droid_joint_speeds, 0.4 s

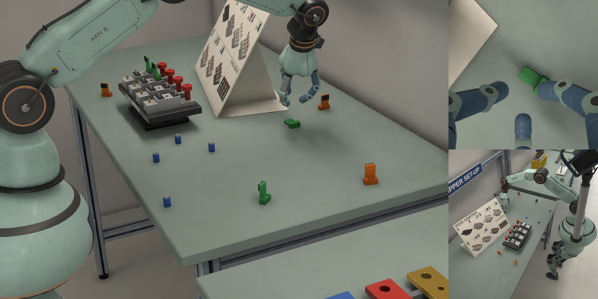R joints -3 47 62 20 65 83, 627 111 81, -1 32 -95, 1 -95 -32, 34, tips 0 -25 146, 22 12 146, -21 12 146. Torso joints 285. Base. Camera -128 -1337 724, 33 84 -43, 92 -39 -6

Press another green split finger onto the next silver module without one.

[-0.32, 0.10, -0.13, -0.73, -0.02, 0.64, 0.77, 0.000, 0.000, 0.001, -0.001, 0.000, 0.001, -0.003, -0.001, -0.002, 0.000, 0.000, 0.000, 0.000]
